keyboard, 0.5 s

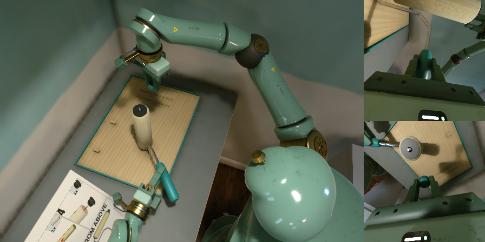R -64 595 508, 0 100 0, -72 0 70, 27. L -29 761 285, 46 0 89, 0 -100 0, 31. Base. Camera 911, 4 84 53, 100 -5 0

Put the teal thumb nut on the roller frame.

R> a22 f3 s46 x27 L> x10
